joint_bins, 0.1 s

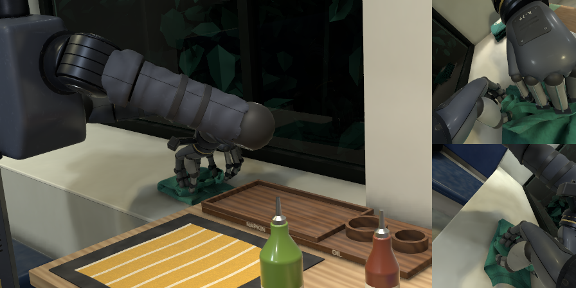R joints 56 41 -86 101 78 -34 -23, 461 -32 46, 4 14 -99, 24 96 15, 25, tips 15 27 124, 21 66 125, 4 67 125, -13 67 122, -28 69 109. L joints 52 7 -54 60 68 -67 -47, 580 -40 46, -1 4 -100, -14 99 4, 25, tips 15 -27 124, 21 -67 126, 4 -67 125, -13 -67 121, -27 -69 109. Torso joints 577. Base. Camera -715 -1346 652, 67 69 -27, 70 -71 -7

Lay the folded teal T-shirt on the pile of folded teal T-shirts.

128 130 128 130 126 127 130 65 128 128 128 128 128 128 128 128 128 128 128 128 128 128 128 128 126 127 127 127 129 129 67 128 128 128 128 128 128 128 128 128 128 128 128 128 128 128 128 128 128 128
